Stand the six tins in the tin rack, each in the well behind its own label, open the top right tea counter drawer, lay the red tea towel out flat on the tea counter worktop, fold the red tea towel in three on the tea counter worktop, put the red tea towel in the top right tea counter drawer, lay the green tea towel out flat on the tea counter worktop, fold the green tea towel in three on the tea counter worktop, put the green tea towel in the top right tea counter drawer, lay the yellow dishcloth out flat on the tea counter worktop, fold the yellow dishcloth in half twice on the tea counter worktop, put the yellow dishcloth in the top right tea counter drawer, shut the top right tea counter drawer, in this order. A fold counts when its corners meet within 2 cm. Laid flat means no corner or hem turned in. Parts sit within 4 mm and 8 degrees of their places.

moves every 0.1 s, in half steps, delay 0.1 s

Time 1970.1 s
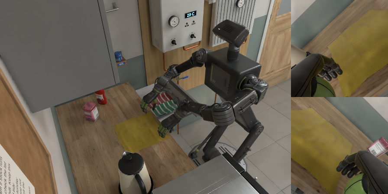C539 R481765541487599492417484447051t514514625i521579625m504579626r487580621l473581610e531745627 L506763488485599495593516535050t515485624i521421625m504421625r488420622l472418610e571686439

R503458499 L503458499
R503456499 L503458499
R503470499 L503470499
hold
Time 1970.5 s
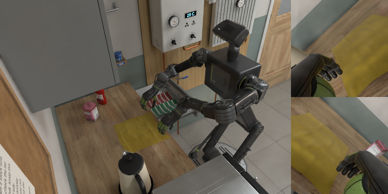C539 R481757541486599492417484447051t514514625i521579625m504579626r487580621l473581610e528743625 L506755488485599495592516535050t515485624i521421625m504421625r488420622l472418610e573682438

hold
hold
R503498499
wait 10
R509506501r500501500l500501500 L506506501499502502500t500501500r500499500l500499500e498500503
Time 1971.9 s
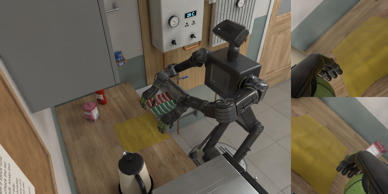C539 R481757541487599492417484447051t514514625i521579625m504579626r487580621l473581610e528743625 L506755488485599495593516535050t515485624i521421625m504421625r488420622l472418610e573682438

R516514501498500503500t501499500i500501500m500501500r500502500l500502500 L512516503t500502500i500499500m500499500r500498500l500498500
R519518500 L514520504498500503500
R516518501498500503500t500498500i500502500m500502500l500502500 L512520503i500498500m500498500
R514520500498500503500 L511522505500500504500t500501500
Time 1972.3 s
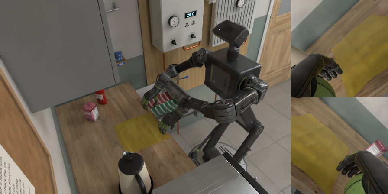C539 R484761541485598490417482447053t515513625i521580625m504581626r487581621l472584610e531745628 L508759489483598494592518534053t515487624i521420625m504419625r488419622l472417610e572684439

R512520500498500503500r500501500 L511520502500500504500t500501500r500499500l500499500
R510520499498500503500i500501500m500501500 L509520501498500503500t500501500i500499500
R509520501498500503500t500499500r500501500 L506520501498500503500t500501500m500499500r500499500
R507520500498500503500r500501500 L504522500498500503500r500499500e493514507
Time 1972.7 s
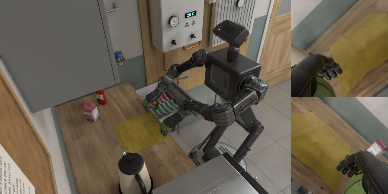C539 R485765541482598489417479448055t515512625i521582625m504582625r487582621l472584610e535747630 L509764490480598493592521534055t515488624i521418625m504418625r487418622l472416610e571688439

R504520500e509506508 L504522500
R503520499 L504520500
R500520500499500502500 L503518499501500503500
R503524499 L504524498
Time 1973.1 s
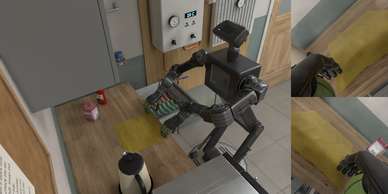C539 R486770542481598488418478448056t515511625i521582625m504582625r487583621l473584610e537748631 L509769490479598492592522534055t515488624i521418625m504418625r487417622l472416610e570691440

R504520498 L504520498
R503510499 L503510499
R503502499
hold
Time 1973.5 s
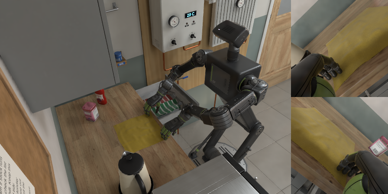C539 R486773542481597488418477448056t515511625i521582625m504582625r487583621l473584610e538749631 L509772490479597492591523534055t515488624i521418625m504418625r487417622l472416610e570694440

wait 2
R503500499 L501500498m501500500
L502502501m501501500
R506502501499500502500 L506502501498500503500
R510504504497500505500t500501500i500499500r500496500l500496500 L511504505497500505500i500501500r500501500
R511504505495500508500t500505500i500497500m500498500r500494500l500494500 L513504506497500508500
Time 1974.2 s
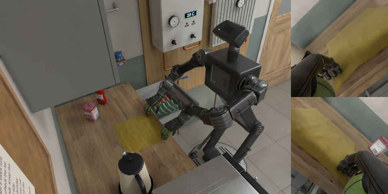C539 R486774542479597487418475448057t515511625i521582625m504584625r487582621l473583610e540749632 L510772490476597491591525533056t515488624i521418625m505417625r487417622l472416610e569695440

R511504505495500508500t500501500i500499500r500499500l500500499 L514504504496500510500t500499500m500501500r500504500l501503500
R511502505496502507500t500506500i500497500r500497500l500498499 L514504504496500510500t500494500i500502500r500505500l501506500
R511502505496502507500t500499500i500499500m500499500r500501500l500502500 L513504506497500508500t500499500i500501500m499500500r500501500l500502500
R512504503495500508500i499500500m500497500r500502500l500502500 L511502505497500508500t500495500i500503500m500502500r500503500l500503500
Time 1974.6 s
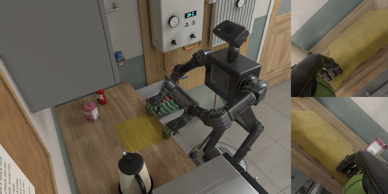C539 R488774543473595483420468450051t515516625i521580625m504583625r487578621l473580609e544750635 L512773491470595488589532533052t515485624i521419625m504417625r487421622l473420610e569698441

R512504503495498508500i500501500m500496500 L514502504496500510500t500501500i500501500m499500500r500499500l500499500
R511502505495500508500 L513504506496502510500m500504500r500498500l500497500
R511502505495500508500m501496500 L511502505496502510500e494510510
R511504505496500507500m501496500 L511502505496500510500m500504500e493506507
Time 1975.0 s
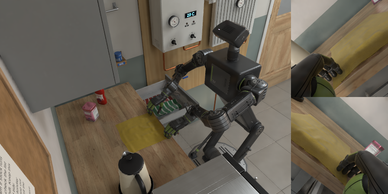C539 R490775543467592479422461451053t515513625i521581626m504581625r487581621l473583609e549751638 L513773492463592486586539531051t515486624i521420625m504418625r487420622l472417610e568700442

R511504505496500507500t500501500m500498500r500497500l500497500 L511502505499500509500t500499500m500501500r500502500l500503500
R511504505495500508500i500499500m500497500r500499500l500499500 L511502505497500508500t500501500m500502500r500501500l500501500
R510504504495500508500 L512502503496500510500r500499500
R510502504496500507500r500501500l500501500 L511502505496500510500t500501500m500503500r500499500
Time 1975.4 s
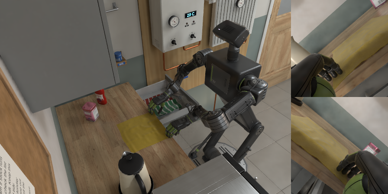C539 R491775544461589475425454452052t515514625i521580626m504581626r487579621l473581609e554752640 L515774493457589484583546530051t515486624i521420625m504420625r487420622l472418610e567703444

R510502504496500507500m500498500r500498500l500498500 L511502505496500510500t500499500m500501500r500503500l500503500e503526499
R511504502495502508500m500497500r500500501l499500500 L510502504497500508500t500499500m500502500r500501500l500500499e508530495
R511504502495502508500m500497499r500501500l500501500 L511502502497500508500e507526497
R508502503m500496499r500501500 L507502500499500506500r500498500l500498500e502514501
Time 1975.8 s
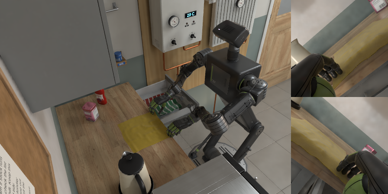C539 R493776545456585472428448455052t515514625i521580626m504581626r487579622l472581609e560754640 L517774494451586482580552529050t515486624i521420625m504420625r487421622l472419609e568709444

Ri500499500 Lr500499500e503510499
hold
Rm500496500
Lm501502500
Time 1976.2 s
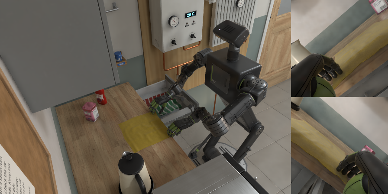C539 R493776545455585472428447455051t515514625i521579626m504580625r487580622l473582609e560754641 L517774494450585482580553529050t515485624i521420625m504420625r487420622l472418609e568710444

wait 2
Le493490507
Le482472517
Rm499496499 Lm500503500e477462521
hold
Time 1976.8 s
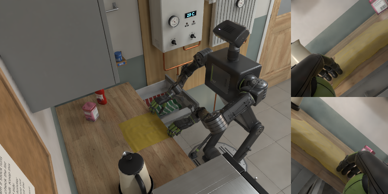C539 R493776545455585472428447455051t515514625i521579626m504580625r487580622l473582609e560754641 L517775494450585482580553529050t515485624i521420625m504420625r487420622l472418609e565705447

hold
hold
hold
R498500499497500505500t500501500m501498500r500496500l500496500 L501502498497500505500t500499500m500502500r500504500l500504500
R498502499493500512500t500507499i500496500r500494500l500494500 L500502500494500513500t500494500i500503500r500506500l500506500e501524503
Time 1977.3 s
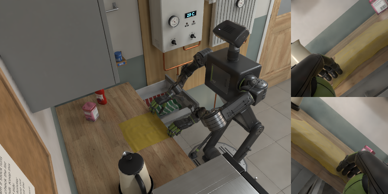C539 R493776545454584471429446455050t515514625i521579626m503578625r487579622l473581609e561755640 L517775494449584481579555529050t515485624i521420625m504421625r487421622l472419609e565705447

R498502499490500515500t500504500m501497501r500497500l500497500 L500502500495500516500t500497500i500504500m500503500r500502500l500502500
R498502499490500515500t500508499i500495499m500498500r500496500l500496500e536516492 L501502498495498516500t500493500i500504500r500503500l500503500e505534503
R499502497490500515500t500501500i500497500m500497500r500499500l500499500 L499502497495498516500t500499500i500503500m500504500r500501500l500501500
R499502497492500514500t500506499i500496500r500496500l500496500 L499502497495500516500t500493499i500504500m500502500r500504500l500504500e508536503
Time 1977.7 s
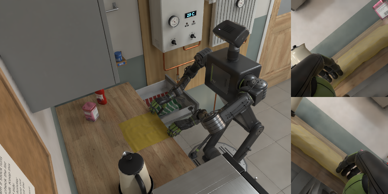C539 R492776544445576465436435459039t515521624i521575625m504576625r487574622l473576609e569758639 L516775493440577477572564527040t515479624i521425625m504424625r487426622l472424609e565711448

R498500496493500512500t500501500i500496500m500496500r500498500 L499500497495500516500t500498500i500504500m500504500
R497498498493500512500t500504500i500497500m500499500r500496500l500496500 L499498497494500513500t500495500m500502500r500504500l500504500e507524500
R497498498494500510500t501512498i500493499m500497500r500497500l500497500 L498498499495500511500t501487498i500507499m500505499r500503500l500503500
R498498496495502508500t500503500i500495500m500496500r500496500l500496500 L497496498496500510500t500497500i500505500m500505500r500505500l500505500e509520496
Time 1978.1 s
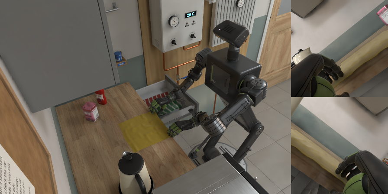C539 R491776544439569461441428463030t515527624i521571625m504573625r487570622l473572609e577762634 L515775493433569474565572524029t515472624i521429625m504428625r487430622l472428609e566717449

R499496497t500501501i500496500m500496500r500497500 L498496499499500506500t500500501i500504500m500505500
R501496498499500502500t499499501i500496500m500496500r500496500l500496500 L499496497t499502501i500503500m500504500r500504500l500504500e510512492
R499494497i500496500m500496500 L499496497t500501500r500503500l500503500e512512489
R499494497t500503500i500495500m500496500r500497500l500496500 L499496497t500493498i500503499r500504500l501504500e513510487
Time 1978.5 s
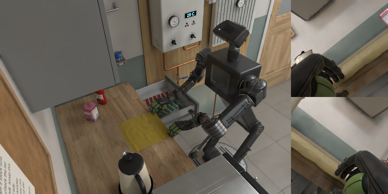C539 R490775543438567460443426464024t515529624i521567625m504568625r487565622l473567609e578764633 L514774493431567474563574524023t515471624i521434625m504433625r487435622l472433609e569720447

R499492497502500497500i500496500m500495500r500498500 L499494497503500495500t500497500i500503500m500504500r500502500l501502500e513504487
R498492496505500492500t500503499i500497499m500499500r500496500l500496500 L498492499504500490500t500498500i500501500m499500500r500502500l500502500e513500482
R498492496507500488500t501512497i500493498m500497499r500496500l500496500 L498492499504500486500t501491498i500505499m500503499e513498482
R499492497507500488500t500503500i500496500m500495500 L498492499506500487500t500498500i500503500m500505500r500503500l500503500e511494483
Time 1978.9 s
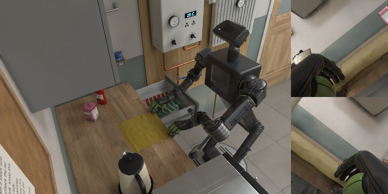C539 R489775543441572463439430462014t515534623i521562625m504564625r487561622l473563609e571761636 L513773492436572475568569525015t516466623i521436625m504435625r487438622l472436609e571720444

R501490498510500487500m500496500 L499490497506500487500m500504501e508490486
R501490498510500487500t499498502i500497501m500496501r500498500l499498500 L501490498507500485500t499501502i500502501m500504501r500503500l500503500e506486487
R499490497508500486500t500504499i500497499m500498499r500496500l499496500 L501490498507500485500i500503501m500505500
R501490498508500486500t502517494i499491497m500495498r500495500l500495500 L501490498504500486500t500497500i500504500m500506499r500503500l500503500
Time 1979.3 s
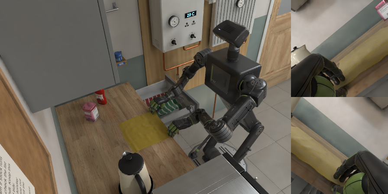C539 R489773543448579468433439458008t515536624i521558625m504560625r487558622l472559609e561756638 L513772492444580479575560528010t515465625i521440626m504440626r487441622l472439609e573718441

R501490498506498490500t503526489i499486495m500492497r500495500l500496500 L500492500505500489500t500496499m500503499r500505500l500505500
R502492497505498492500i499488495 L500492500503500492500t501485495i499508497m500505498r500506500l500505500
R501492498504500493500 L501492498503500495500t503476490i499512495m500506497r500504500
R501492498503500495500t503518491i499487495m500495498r500499500l500499500 L501492498503500495500t503478490m500506497
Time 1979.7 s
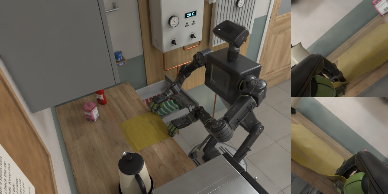C539 R489772543454584471429446455000t515545621i520556625m504555624r487553622l472556609e555754639 L513771492449584481579554529000t515457622i521444624m504445624r487447622l472445609e573715440

R501496498502500497500r500499500l500498500 L501496498t503482492l500501500
Lt502487494i500509497m500503499r500501500
R503498499t503518491i500486494m501495498r500499500 Lt502486494l500501500
Lt502485493i499510496
Lt502484493i499511496m501504499
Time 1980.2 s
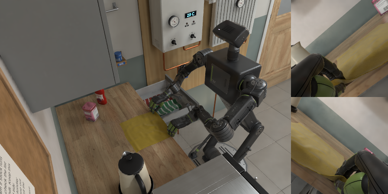C539 R489772543456585472428447455000t516546621i522556625m504554624r487552622l472554609e554753639 L513770492450585481579553530000t515456622i521444625m504446624r487448622l472446609e573715439

Lt502483492m501504498
Lt503481491i499512495m501505498l500501500
Lt503480491i498512495m500505498r500501500
Lt503479490i498513495
Lm500505498
hold
Li500514494l501501500
Lt504479489m501506497
R501498498
Li499514494
R501498498
hold
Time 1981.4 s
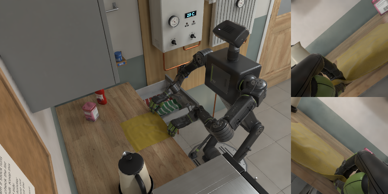C539 R489772542456585472428447455000t516546621i522556625m504554624r487552622l472554609e554753639 L513770492450585481579553530000t515455622i521444625m505447624r487449622l473448609e573715439

hold
R497484498501500498500 L498486496502500497500
R490472496503500495500 L491474492503500492500
R489466495504500493500e458480495 L486468492503502492500e500464488
R490468494504500493500e458480492 L486468492503502492500
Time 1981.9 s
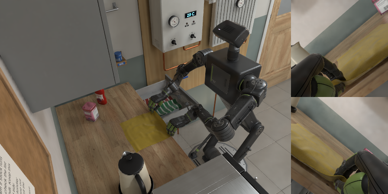C539 R487768542458587473426451454000t516546621i522556625m504554624r487552622l472554609e549751638 L511766491454587483582549530000t515455622i521444625m505447624r487449622l473448609e573710438

R487468494506500494500 L487468490504500493500
R488468493504500493500 L487468490504500493500
R486468492504500493500 L486470492503500492500
R485470490505500492500 L485470490503500492500
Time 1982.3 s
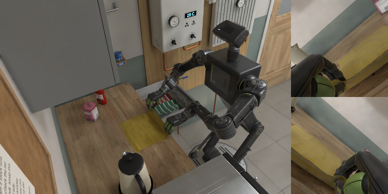C539 R484762541463590477424456452000t516546621i522556625m504554624r487552622l472554609e541748635 L508760490459590485585543531000t515455622i521444625m505447624r487449622l473448609e574704436

R483472489505500492500 L483472489504500490500
R483472489504500493500 L481472488504500490500
R483472489504500493500 L483472489504500493500e501474498
R483472489505500492500 L483472489504500493500e498470499
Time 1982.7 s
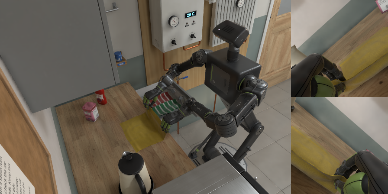C539 R479756539468593480421462451000t516546621i522556625m504554624r487552622l472554609e533745630 L504755488465593487587537532000t515455622i521444625m505447624r487449622l473448609e575699435

R482474487505498492500 L481474488504500490500e499476497
R481476488505500492500 L480476487504500490500
R480474487505500492500 L480474487504500490500
R480476487505500492500 L480476487504500490500
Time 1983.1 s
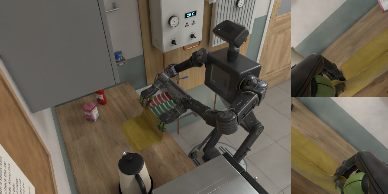C539 R475752536475595484419470449000t516546621i522556625m504554624r487552622l472554609e527743624 L499750485472596490590530533000t515455622i521444625m505447624r487449622l473448609e575694434

R480476487507500493500 L477476488504500490500t503479490
R480478487507500493500 L477478488504500490500
R478480486505500492500 L478480486504500490500
R476482485505500492500 L478482486504500490500
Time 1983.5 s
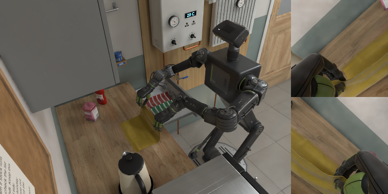C539 R470748534481597488418478448000t516546621i522556625m504554624r487552622l472554609e521739617 L494746483480598492592522533000t515455622i521444625m505447624r487449622l473448609e575691435

R476484485506500490500 L476484485504500490500m500506497e491486511
R476484485506500490500 L476486485505500489500e490482513
R475486487506500490500 L475488484505500489500
R478488486505500492500 L475488487504500490500
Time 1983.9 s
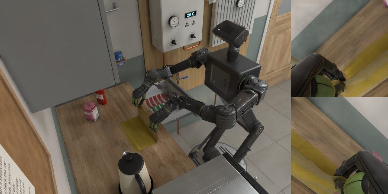C539 R464745531489599493416487447000t516546621i522556625m504554624r487552622l472554609e515736610 L488743480488599495593513534000t515455622i521444625m505446624r487449622l473448609e573688437

R488492493 L486492492503500495500
hold
R502496501500500500500
hold
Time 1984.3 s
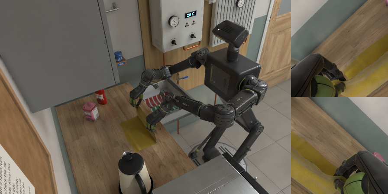C539 R462744530491599494416489447000t516546621i522556625m504554624r487552622l472554609e514735608 L486743479491600497594510534000t515455622i521444625m505446624r487449622l473448609e572688438

R503498499
hold
hold
hold
hold
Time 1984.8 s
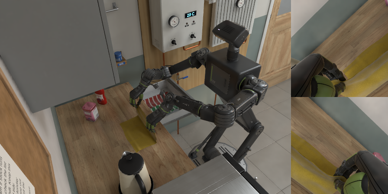C539 R462744530491599494416489447000t516546621i522556625m504554624r487552622l472554609e514735608 L486743479490599497594510534000t515455622i521444625m505446624r487449622l473448609e572688438

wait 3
R504500500
R506498501 L506498501 B501500500
R510498504 L510498504 B503500500
R513498506 L512498503 B506500500
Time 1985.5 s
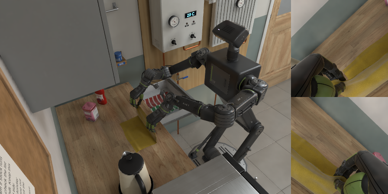C539 R463744530491599494416489447000t516546621i522556625m504554624r487552622l472554609e514735608 L487743479490599497594510534000t515455622i521444625m505446624r487449622l473448609e572688438

R515498507 L516498505 B508500500
R517498506 L519498507 B510500500
R522498509 L522498509 B511500500
R526498511 L526498511 B513500500
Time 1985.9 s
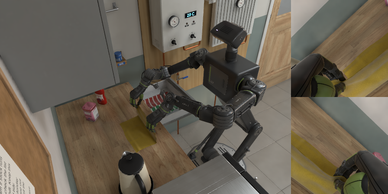C539 R462745530491599494416489447000t516546621i522556625m504554624r487552622l472554609e511736609 L487743479490599497594510534000t515455622i521444625m505446624r487449622l473448609e569688435

R528496512 L528498512 B514500500
R530498512 L529498514 B515500500
R530500512 L530498512 B516500500
R531498515 L532498513 B516500500
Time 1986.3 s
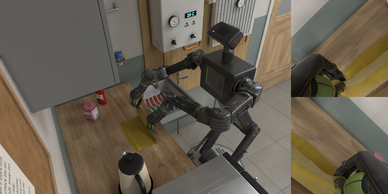C539 R463745530491599494416489447000t516546621i522556625m504554624r487552622l472554609e507737609 L487743479490599497594510534000t515455622i521444625m505446624r487449622l473448609e565688431

R531496515 L532498513e503492499 B516500500
R531496515 L531498515 B515500500
R529498514 L529498514 B515500500
R529498511 L528498512 B514500500
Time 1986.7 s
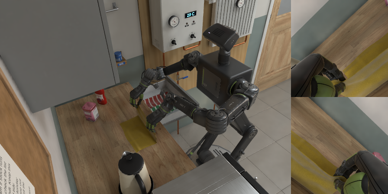C539 R463745530491599494416489447000t516546621i522556625m504554624r487552622l472554609e503737610 L487743479490599497594510534000t515455622i521444625m505446624r487449622l473448609e560686427

R526498511 L526498511 B513500500
R522498509 L522498509 B512500500
R521498508 L521496508 B510500500
R517498506 L517498506 B508500500
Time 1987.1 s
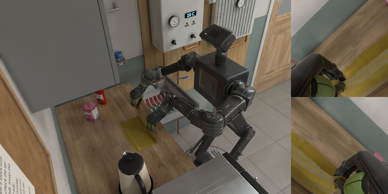C539 R462745530491599494416489447000t516546621i522556625m504554624r487552622l472554609e500737611 L486743479490599497594510534000t515455622i521444625m505446624r487449622l473448609e556686424

R516496505 L516498505 B506500500
R511496505 L511498505 B505500500
R506498501 L506498501
hold
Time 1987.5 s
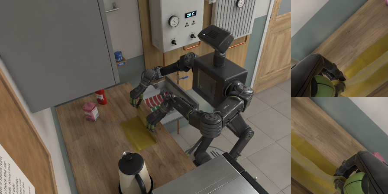C539 R462744530491599494416489447000t516546621i522556625m504554624r487552622l472554609e499737611 L486743479490599497594510534000t515455622i521444625m505446624r487449622l473448609e554686423

hold
hold
hold
hold
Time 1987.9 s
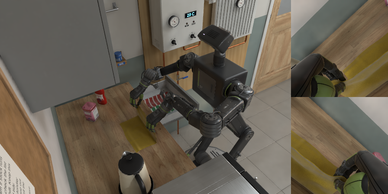C539 R462745530491599494416489447000t516546621i522556625m504554624r487552622l472554609e499737611 L487743479490599497594510534000t515455622i521444625m505446624r487449622l473448609e554686423

hold
R493506496502498497500 L493506496502502497500
R484512492504496493500 L484514492503504492500
R478516491507494493500 L478516491503504492500
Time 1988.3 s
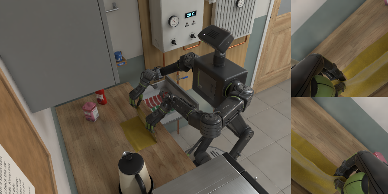C539 R461746530494600496416493446000t516546621i522556625m504554624r487552622l472554609e498737610 L485744478493600498594507533000t515455622i521444625m505446624r487449622l473448609e553687423

R478516491507494493500 L478518491503504492500
R480516490505496492500 L480518490504504490500
R480516490504496493500 L482516491504504490500
R482516491506498494500 L482516491503502492500
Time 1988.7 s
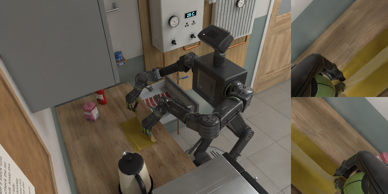C539 R455750528500600500418500442000t516546621i522556625m504554624r487552622l472554609e496737606 L480749477500600500595500530000t515455622i521444625m505446624r487449622l473448609e552690424

R482518491506500494500 L483518489503500492500
R481518488504500493500 L483520489503500492500
R482518487504500493500 L481520488501500494500
R483520489506500494500 L484520488503500492500
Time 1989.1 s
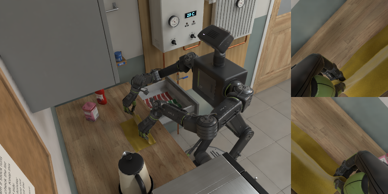C539 R451755526506600504419507442000t516546621i522556625m504554624r487552622l472554609e495737602 L475753475506600502595493530000t515455622i521444625m505446624r487449622l473448609e550693426

R485518490506500494500 L486518489503500492500
R493510493 L492510495
L499502497
hold
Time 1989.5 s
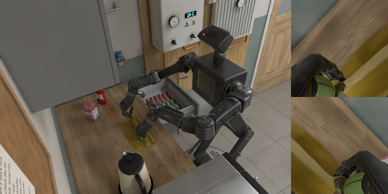C539 R449758524509599506419511442000t516546621i522556625m504554624r487552622l472554609e494737599 L473756473510599503595489530000t515455622i521444625m505446624r487449622l473448609e549694428

hold
hold
hold
R495504497501500498500 L496504495501500498500
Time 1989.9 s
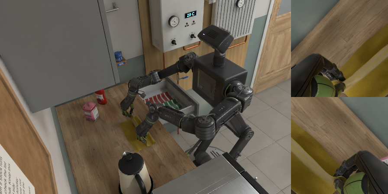C539 R449758525508599506419510442000t516546621i522556625m504554624r487552622l472554609e494737599 L473756473510599503595490530000t515455622i521444625m505446624r487449622l473448609e549694427

R488510493503500495500 L490512494503500495500
R485512490504500493500 L486514492503500492500e490502513
R486512492503500495500 L486514492501500494500
R488514493503500495500 L486512492503500495500
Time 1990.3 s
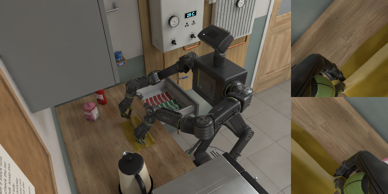C539 R446761523513599509419515443000t516546621i522556625m504554624r487552622l472554609e493737595 L470759472515599504594485529000t515455622i521444625m505446624r487449622l473448609e547695430

R488514493503500495500 L488514493503500495500
R488512493505500496500 L488512493501500494500
R486512492505500496500 L488514493500500496500
R486514492503500495500 L489514491500498496500
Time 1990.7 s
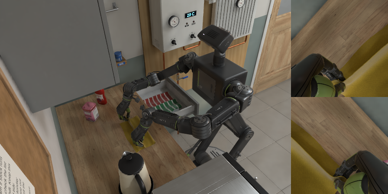C539 R443764522517598512420520443000t516546621i522556625m504554624r487552622l472554609e491736591 L467763471519598506594480529000t515455622i521444625m505446624r487449622l473448609e545698432

R490512494502500497500 L489512491502498497500
R496506495 L495506497502500497500
L501500498
hold
